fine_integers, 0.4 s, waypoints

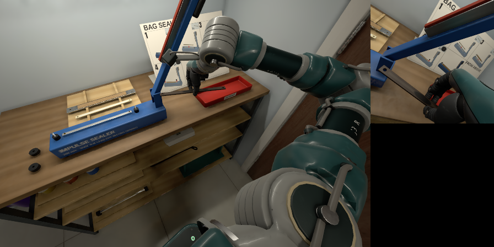R 427 -337 153, 2 -2 -100, 91 -41 2, 10, tips 15 34 124, 23 59 125, 6 58 125, -11 43 56, -22 42 51. Base. Camera 112 -52 476, 51 -40 -76, -62 -79 0
42691,-33705,15327,26210,16914,58,965,1511,3368,12426,2310,5872,12467,577,5794,12519,-1055,4330,5560,-2207,4165,5120,0,0,0

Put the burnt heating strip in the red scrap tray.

45354,-49526,10577,26009,17345,-202,0,1411,4468,12026,2237,5389,12305,554,5251,12291,-1079,4367,5529,-2131,4074,5197,4,-7,0
